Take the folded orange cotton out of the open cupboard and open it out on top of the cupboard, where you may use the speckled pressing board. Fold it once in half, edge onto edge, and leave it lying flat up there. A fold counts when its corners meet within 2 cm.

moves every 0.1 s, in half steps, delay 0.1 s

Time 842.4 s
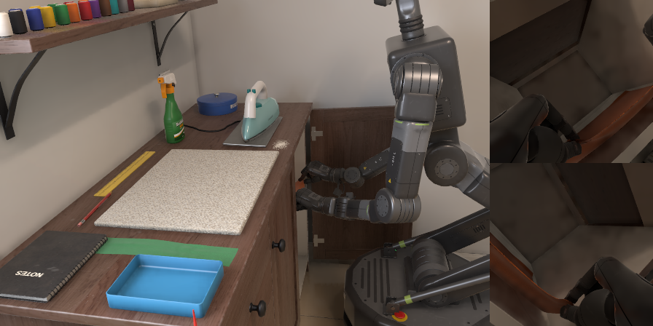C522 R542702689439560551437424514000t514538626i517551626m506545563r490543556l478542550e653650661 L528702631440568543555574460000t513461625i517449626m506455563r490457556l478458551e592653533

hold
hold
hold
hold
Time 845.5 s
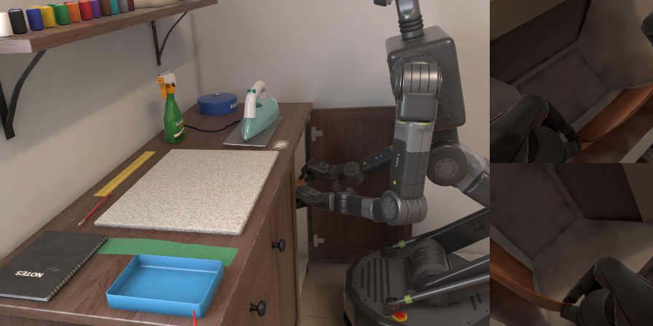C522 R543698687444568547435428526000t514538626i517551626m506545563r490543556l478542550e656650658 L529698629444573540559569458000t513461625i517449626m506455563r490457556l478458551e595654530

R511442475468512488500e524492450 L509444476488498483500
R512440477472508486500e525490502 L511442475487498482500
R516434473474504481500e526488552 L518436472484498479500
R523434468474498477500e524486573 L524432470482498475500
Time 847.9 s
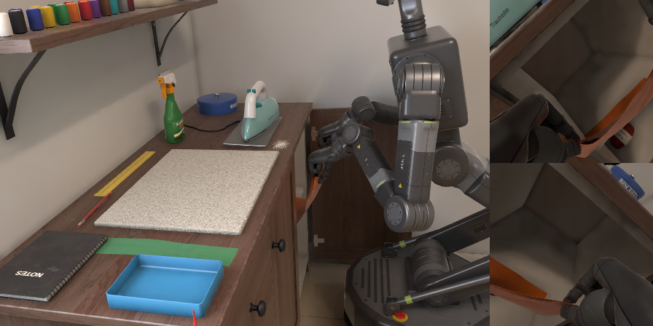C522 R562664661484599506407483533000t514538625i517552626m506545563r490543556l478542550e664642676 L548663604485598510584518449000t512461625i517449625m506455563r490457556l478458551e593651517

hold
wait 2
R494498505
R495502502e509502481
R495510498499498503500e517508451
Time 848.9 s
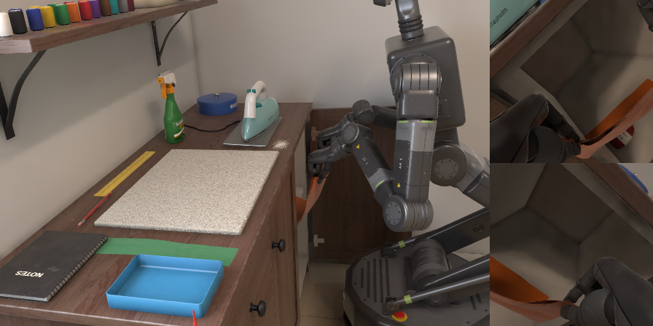C522 R562667660483598505407483532000t514538625i516552626m506545563r490543556l478542550e667643663 L548663605485598509584518449000t512461625i517449625m506455563r490457556l478458551e594651517

Re507500473 L498500501
R498502501
R496500500
hold
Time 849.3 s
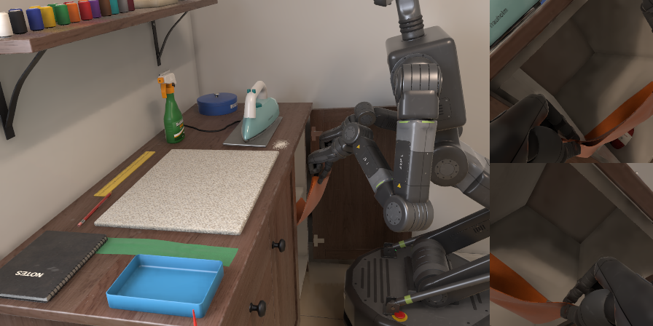C522 R563668660483598506407482532000t514539625i516552626m506545563r490543556l478542550e670643656 L548663605485598509584518449000t512461625i517449625m506455563r490457556l478458551e594651517

hold
hold
hold
hold
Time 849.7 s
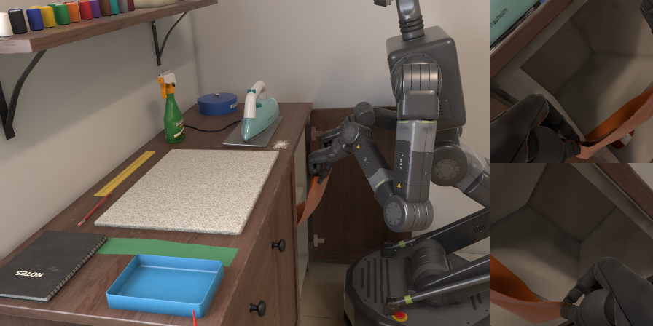C522 R563668660483598506407482532000t514539625i516552626m506545563r490543556l478542550e669644656 L548663605485598509584518449000t512461625i517449625m506455563r490457556l478458551e594651517

hold
hold
hold
hold
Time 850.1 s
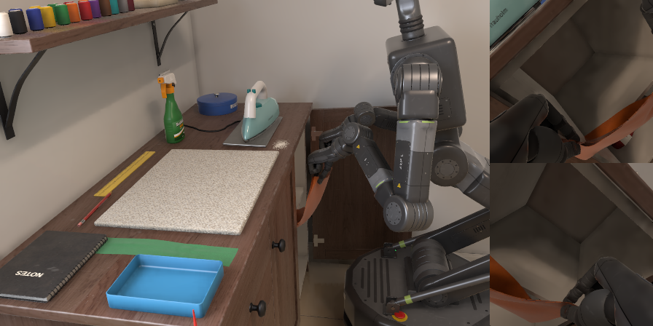C522 R563668660483598506407482532000t514539625i516552626m506545563r490543556l478542550e669644656 L548663605485598509584518449000t511461625i517449625m506455563r490457556l478458551e594651517

hold
hold
hold
hold
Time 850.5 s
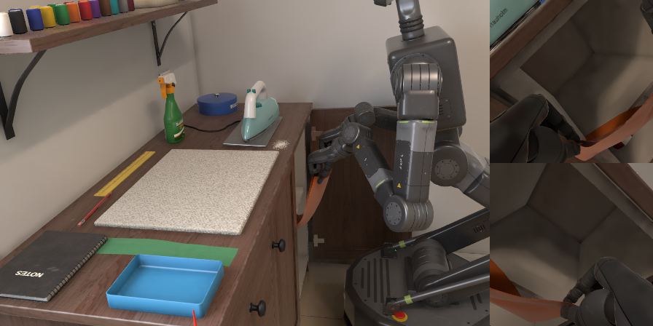C522 R563668660483598506407482532000t514539625i516552626m506545563r490543556l478542550e669644656 L548663605485598509584518449000t511460625i517449625m506455563r490457556l478458551e594651517

hold
hold
hold
hold
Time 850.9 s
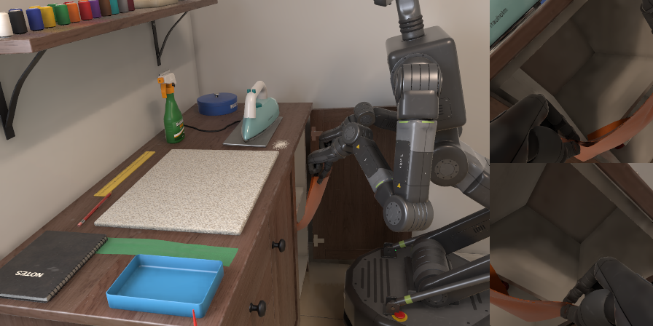C522 R563668660483598506407482532000t514539625i516552626m506545563r490543556l478542550e669644656 L548663605485598509584518449000t511460625i517449625m506455563r490457556l478458551e594651517

hold
hold
hold
hold
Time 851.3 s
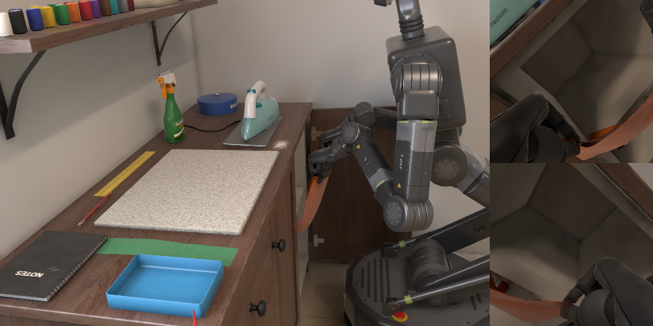C522 R563668660483598506407482532000t514538625i516552626m506545563r490543556l478542550e669644656 L548663605485598509584518449000t511460625i517449625m506455563r490457556l478458551e594651517

hold
hold
hold
hold
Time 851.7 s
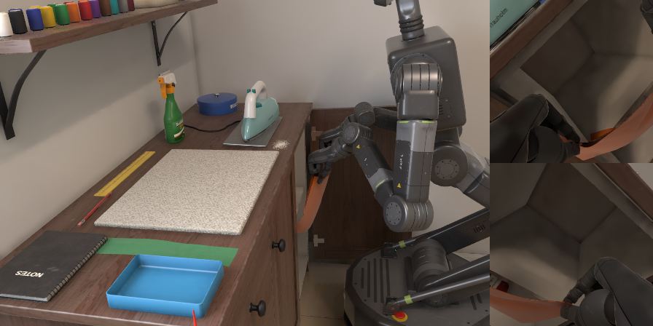C522 R563668660483598506407482532000t514538625i516552626m506545563r490543556l478542550e669644656 L548663605485598509584518449000t511460625i517449625m506455563r490457556l478458551e594651517

hold
hold
hold
hold
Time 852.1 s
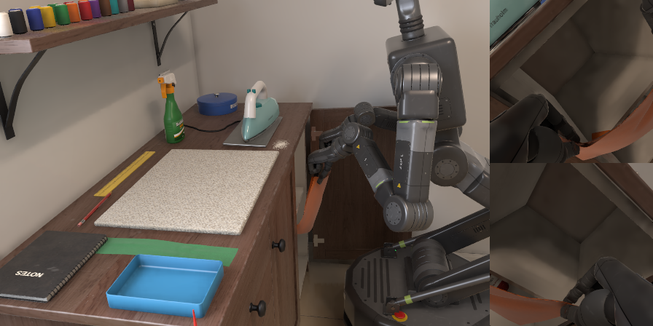C522 R563668660483598506407482532000t514538625i516552626m506545563r490543556l478542550e669644656 L548663605485598509584518449000t510460625i517449625m506455563r490457556l478458551e594651517

hold
hold
hold
hold
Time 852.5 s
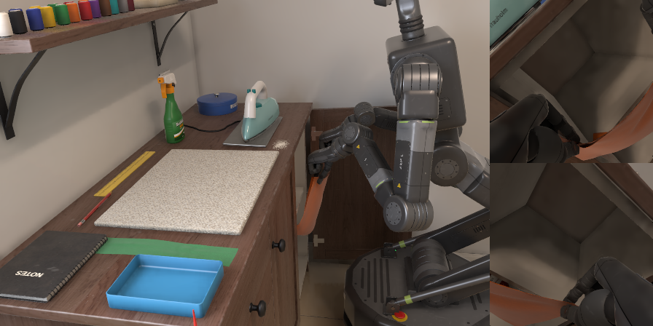C522 R563668660483598506407482532000t514538625i516552626m506545563r490543556l478542550e669644656 L548663605485598509584518449000t510460625i517449625m506455563r490457556l478458551e594651517

hold
hold
hold
hold
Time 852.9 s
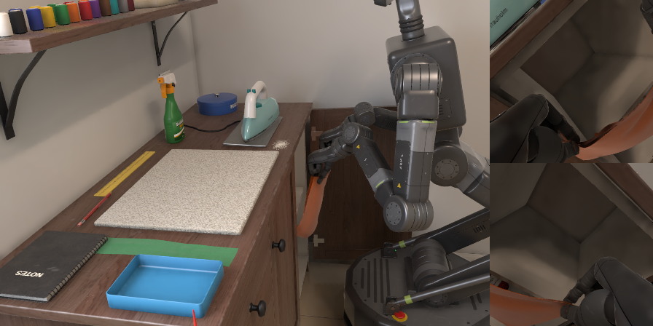C522 R563668660483598506407482532000t514538625i516552626m506545563r490543556l478542550e669644656 L548663605485598509584518449000t510460625i517449625m506455563r490457556l478458551e594651517

hold
hold
hold
hold
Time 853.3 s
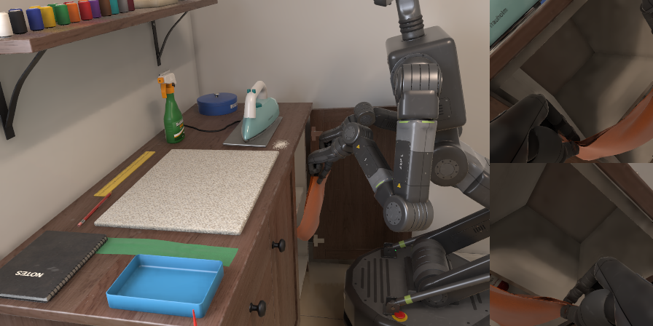C522 R563668660483598506407482532000t514538625i516552626m506545563r490543556l478542550e669644656 L548663605485598509584518449000t510460625i517450625m506455563r490457556l478458551e594651517

hold
hold
hold
hold
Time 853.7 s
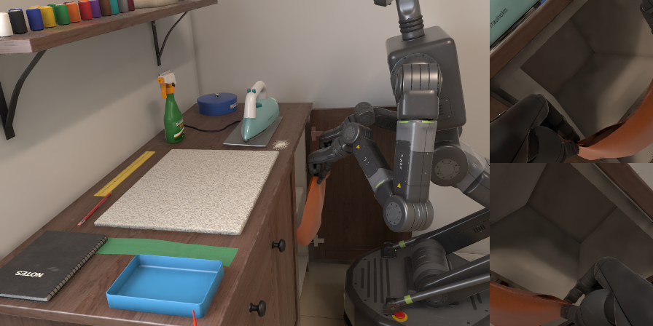C522 R563668660483598506407482532000t514538625i516552626m506545563r490543556l478542550e669644656 L548663605485598509584518449000t509460625i517450625m506455563r490457556l478458551e594651517

hold
hold
hold
hold
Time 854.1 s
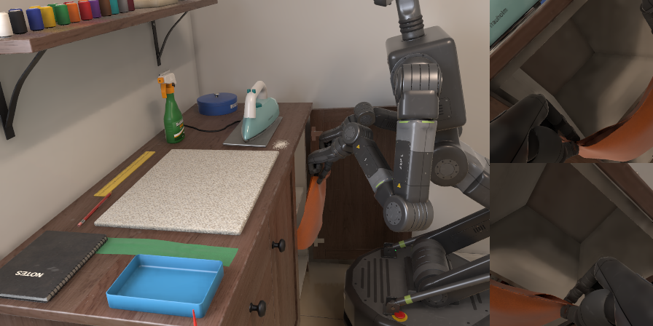C522 R563668660483598506407482532000t514538625i516552626m506545563r490543556l478542550e669644656 L548663605485598509584518449000t509460625i517450625m506455563r490457556l478458551e594651517

hold
hold
hold
hold
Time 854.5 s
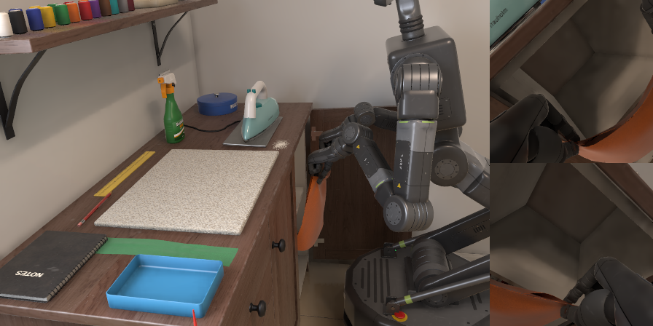C522 R563668660483598506407482532000t514539625i517552626m506545563r490543556l478542550e669644656 L548663605485598509584518449000t509459625i517450625m506455563r490457556l478458551e594651517

hold
hold
hold
hold
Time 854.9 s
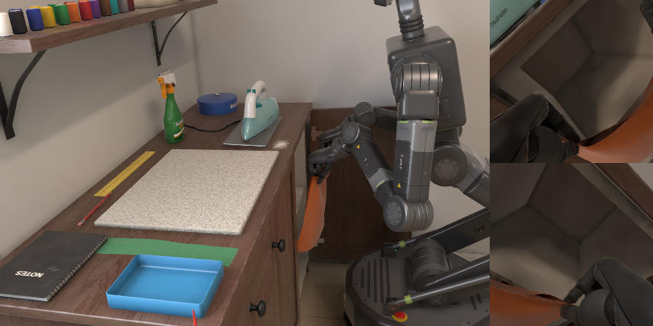C522 R563668660483598506407482532000t514538625i517552626m506545563r490543556l478542550e669644656 L548663605485598509584518449000t509459625i517450625m506455563r490457556l478458551e594651517

hold
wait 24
R498492501 L497492499e510496502
R498480501e499486487 L497480499e526486510
R498464501501502502500e499474478 L498464501501500502500e539472513
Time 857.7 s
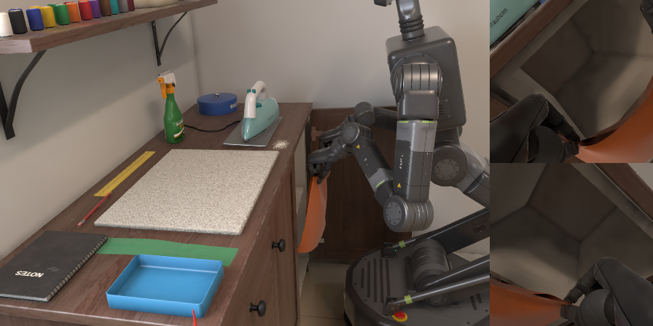C522 R563668660483598506407482532000t514538625i517552626m506545563r490543556l478542550e669643656 L548663605485598509584518449000t509459625i517450625m506455563r490457556l478458551e594651517

R500452500e500464476 L500452500e542460516
R500442500e495460480 L500442500e537454519
R500440500e495458485 L500440500e531452519
R497446499e496458486 L498446501e525452513
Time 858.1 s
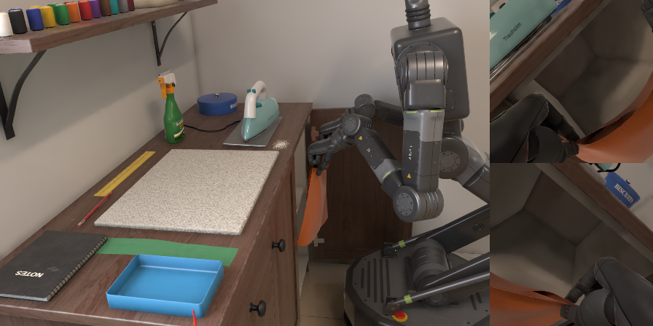C522 R562661660483598506407481533000t514538625i517552626m506545563r490543556l478542550e669637652 L548656605484598510584519449000t509459625i517450625m506455563r490457556l478458551e601644520

R498454501e498458490 L498454501e521452508
R498456501e499456492 L497456499e520450506
R500454500e499456492 L499454498e520452506
R499454498e499456492 L500452500e518452507
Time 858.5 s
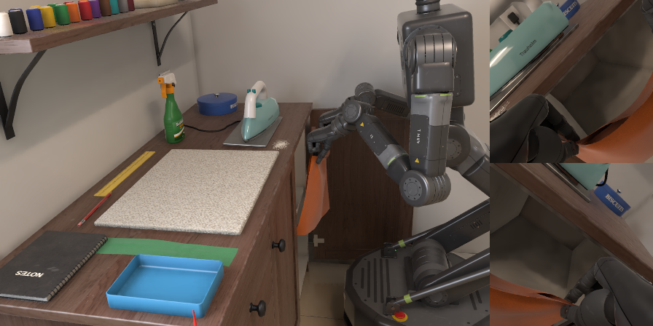C522 R562649660483598506407482533000t514538625i517552626m506545563r490543556l478542550e668629650 L548644605484598510584519449000t509459625i517450625m506455563r490457556l478458551e606634523

R499456498e500458491 L500456500e517454508
R498458501e499458492 L498458501e517454508
R498456501e498458490 L498458501e517456510
R498456501e498458490 L498458501e520454511
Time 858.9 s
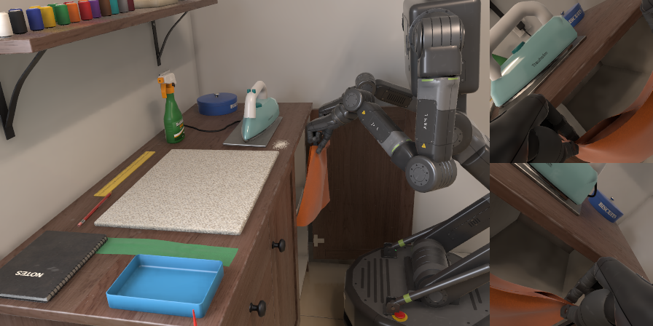C522 R563640660483598506407482533000t514538625i517552626m506545563r490543556l478542550e668621648 L548635605484598510584519449000t509459625i517450625m506455563r490457556l478458551e609625524

R500460500e500456489 L499462498e522454510
R500472500499500498500e504456489 L499472498499500498500e526454508
Re503470488 L499484498e524470509
L498494501e515488509
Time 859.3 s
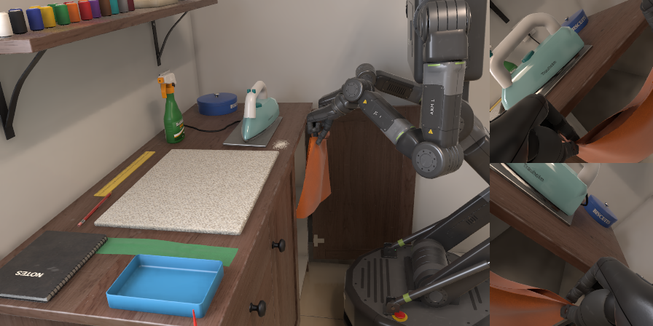C522 R563633660483598506407482533000t514538625i517552626m506545563r490543556l478542550e668612646 L548629605484598509584519449000t509459625i517450625m506455563r490457556l478458551e613616526

hold
hold
hold
hold
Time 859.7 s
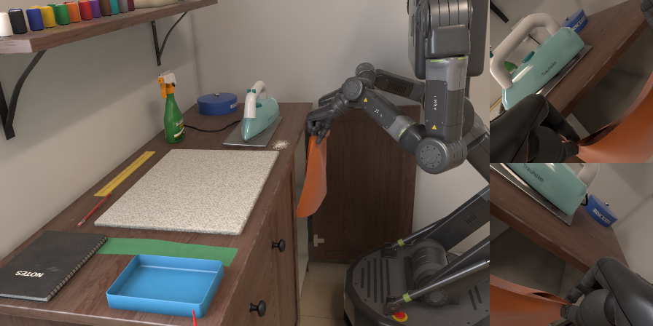C522 R563633660483598506407483533000t514538625i517552626m506545563r490543556l478542550e668611645 L548628605485598509584518449000t509459625i517450625m506455563r490457556l478458551e615615527

hold
hold
hold
hold
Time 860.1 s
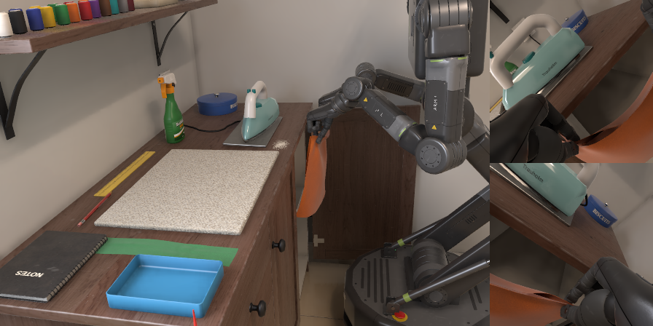C522 R563633660483598506407482533000t514538625i517552626m506545563r490543556l478542550e668611645 L548627605485598509584518449000t509459625i517450625m506455563r490457556l478458551e615615527

hold
hold
hold
hold
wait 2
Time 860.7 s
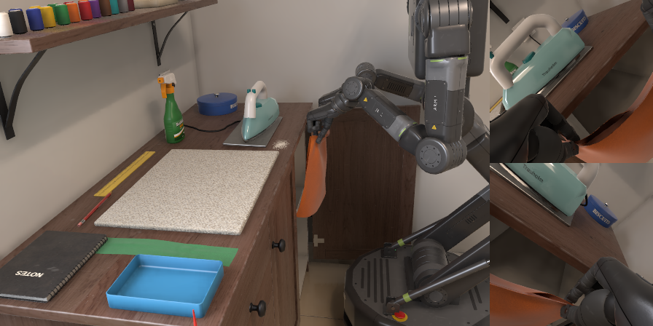C522 R563633660483598506407482533000t514538625i517552626m506545563r490543556l478542550e668611645 L548627605485598509584518449000t509459625i517450625m506455563r490457556l478458551e615615527

hold
hold
hold
hold
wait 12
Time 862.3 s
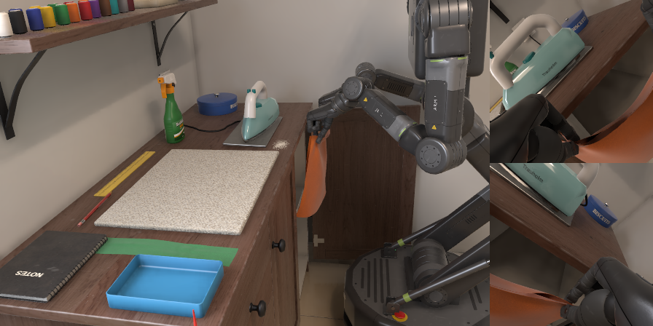C522 R563633660483598506407482533000t514538625i517552626m506545563r490543556l478542550e668611645 L548627605485598509584518449000t509459625i517450625m506455563r490457556l478458551e615615527

hold
hold
hold
hold
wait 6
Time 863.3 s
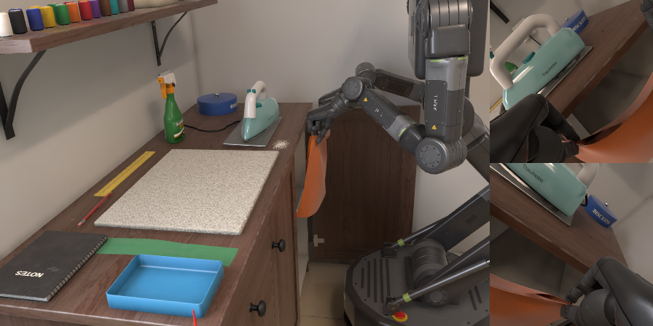C522 R563633660483598506407482533000t514538625i517552626m506545563r490543556l478542550e668611645 L548627605485598509584518449000t509459625i517450625m506455563r490457556l478458551e615615527

hold
hold
hold
hold
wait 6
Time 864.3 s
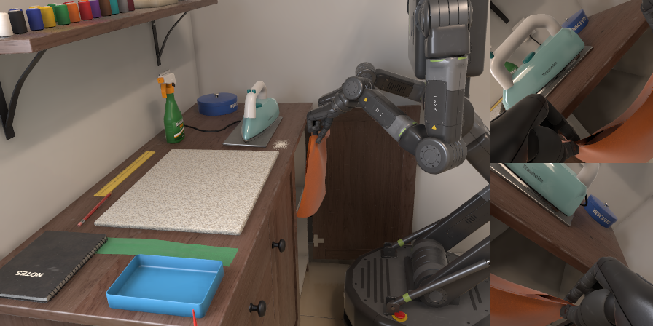C522 R563633660483598506407482533000t514538625i517552626m506545563r490543556l478542550e668611645 L548627605485598509584518449000t509459625i517450625m506455563r490457556l478458551e615615527

hold
hold
hold
hold
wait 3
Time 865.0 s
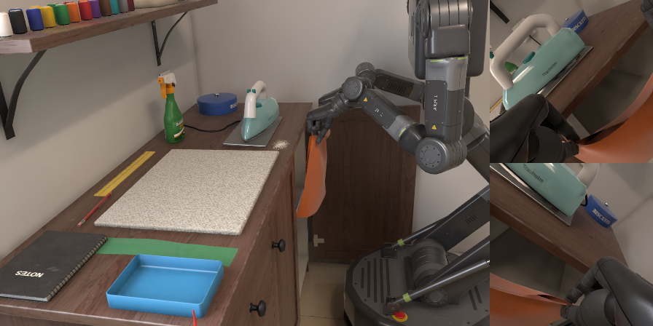C522 R563633660483598506407482533000t514538625i517552626m506545563r490543556l478542550e668611645 L548627605485598509584518449000t509459625i517450625m506455563r490457556l478458551e615615527

hold
hold
hold
hold
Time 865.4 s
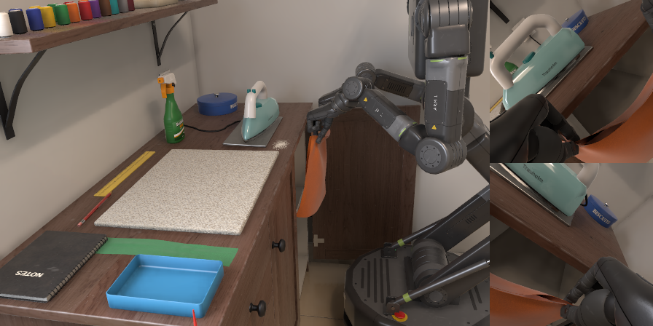C522 R563633660483598506407482533000t514538625i517552626m506545563r490543556l478542550e668611645 L548627605485598509584518449000t509459625i517450625m506455563r490457556l478458551e615615527

hold
hold
hold
hold
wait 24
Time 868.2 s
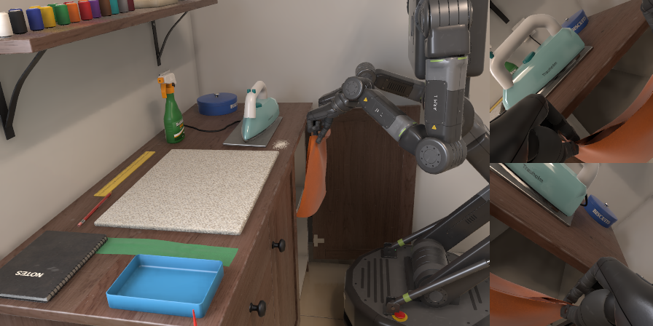C522 R563633660483598506407482533000t514538625i517552626m506545563r490543556l478542550e668611645 L548627605485598509584518449000t509459625i517450625m506455563r490457556l478458551e615615527

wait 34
E502500
E518496
E548490
E582483
E609478
E618477
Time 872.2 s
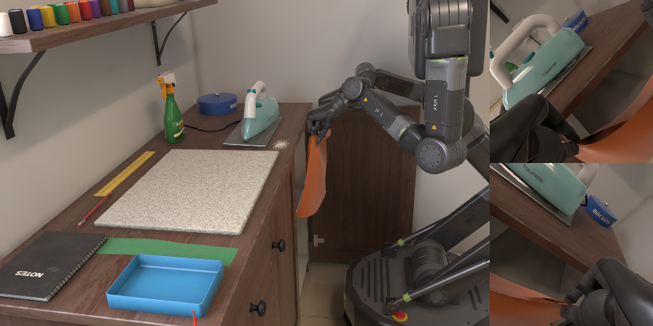C522 R563633660483598506407482533000t514538625i517552626m506545563r490543556l478542550e668611645 L548627605485598509584518449000t509459625i517450625m506455563r490457556l478458551e615615527

E608479
E580484
hold
hold
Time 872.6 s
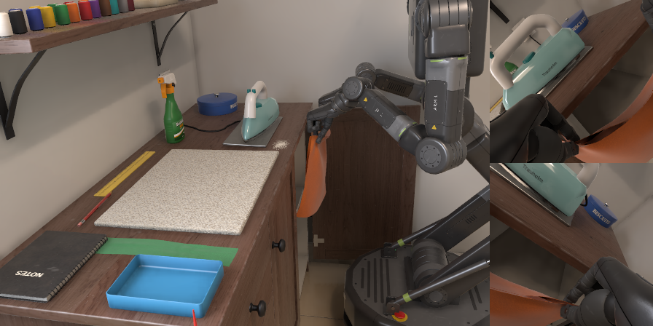C522 R563633660483598506407482533000t514538625i517552626m506545563r490543556l478542550e668611645 L548627605485598509584518449000t509459625i517450625m506455563r490457556l478458551e615615527

hold
hold
hold
hold
hold
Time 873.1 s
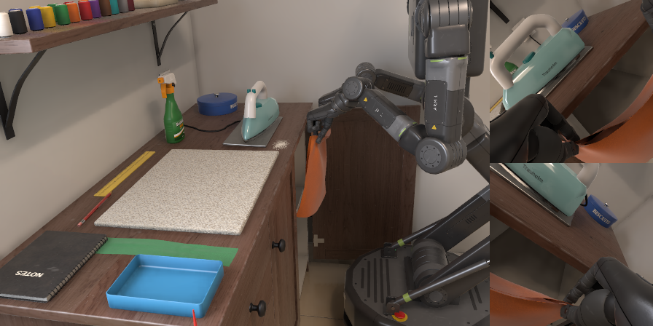C522 R563633660483598506407482533000t514538625i517552626m506545563r490543556l478542550e668611645 L548627605485598509584518449000t509459625i517450625m506455563r490457556l478458551e615615527

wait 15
R483462479498488491500e457512553 L486476474496500491500e452496479
R470428457496476482500e408518600 L475452446492500483500e422492474
R461414436497472481500e374516610 L462442422488498482500e419488469
R462430424496476482500e372508562 L464450414490498483500
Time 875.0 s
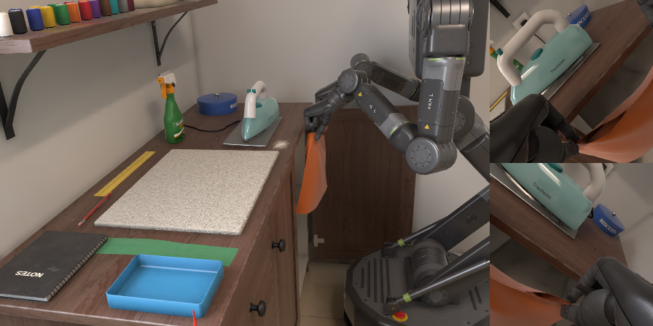C522 R559624655489599503404489524000t514539625i517552626m506545563r490543556l478542550e660613654 L545622598491599506585511448000t509459625i517450625m506455563r490457556l478458551e608614524

R463440412497478487500e372502531 L463456404491498485500
R463450404496480491500e377496511 L462460399493498488500
R461462397498484493500e379488514 L459466394494496490500
R460468392499486496500e379478512 L460470392494496492500
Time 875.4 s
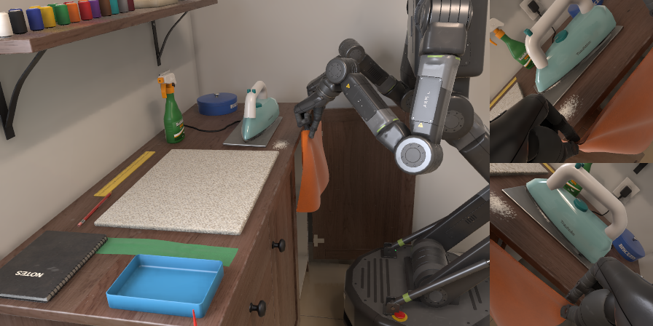C522 R553614638497600501401497510000t514539625i517552626m506545563r490543556l478542550e636614663 L538614579500600501586501449000t509459625i517450625m506455563r490457556l478458551e598611516

R458470390499486498500e378468508 L458472390495496495500
R460470390499488498500e381462498 L458472392495496495500
R460468390498488499500e381454490 L460470392497496495500
R460468390498488501500e384446484 L460466392497496495500
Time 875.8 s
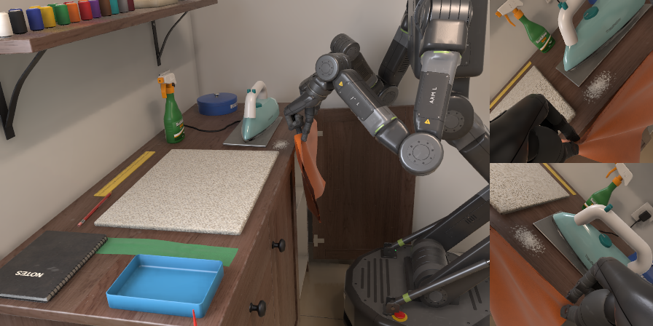C522 R545608616499600501400499502000t514539625i517552626m506545563r490543556l478542550e613608664 L531608558504600498587496452000t509459625i517450625m506455563r490457556l478458551e594605504

R460466392497488503500e397448467 L460464392499496498500
R460464392499490504500e416456441 L458464392
R462462393498490506500e427456431 L459464394499496502500
R462460393498490506500e421440444 L461462395
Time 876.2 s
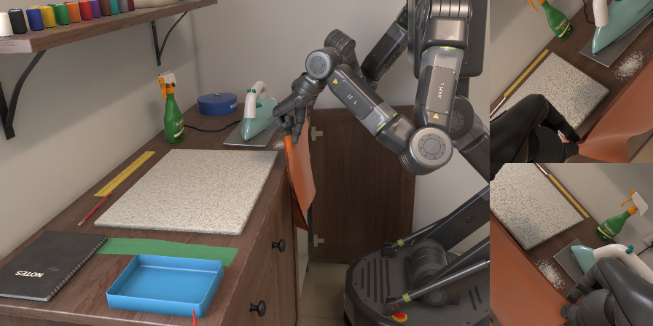C522 R537602595497600501400497495000t514539625i517552626m506545563r490543556l478542550e593599657 L523602536506600498588494453000t509459625i517450625m506455563r490457556l478458551e593599493

R461460395496490507500e416422457 L461460397499496504500
R458458398496492507500e417408462 L460460401499496504500
R454454407496490509500e423400463 L454454407501496504500
R451448419497490512500e431394470 L451448419501496504500
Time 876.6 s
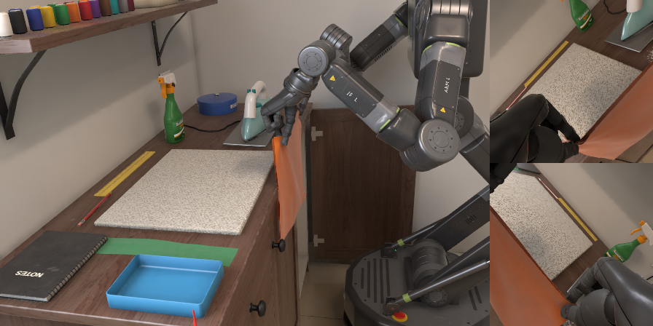C522 R529594574493600500401493488000t514539625i517551626m506545563r490543556l478542550e577585648 L515594516504600498590496456000t509459625i517450625m506455563r490457556l478458551e592593486

R444440438496490514500e439390482 L444440438502496507500
R438430453494490515500e449386491 L438432453501494511500
R431422472494490517500e457384505 L431424472503494511500
R425414485493488519500e465380514 L426414483505494514500
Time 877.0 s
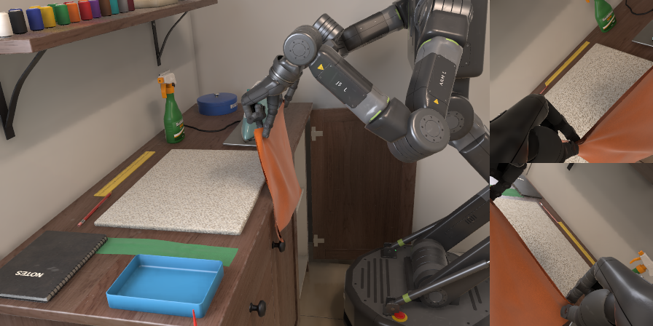C522 R517583562484599498403484482000t514539625i517551626m506545563r490543556l478542550e565564644 L503583504499600500591501459000t509459625i517450625m506455563r490457556l478458551e584585482

R421412494494490521500e473380516 L421412492506496516500
R418412497493490521500e482382512 L419412493506496516500
R415416501492490523500e492390508 L418418499506494516500
R412420506492490523500e498412506 L415424503506494518500
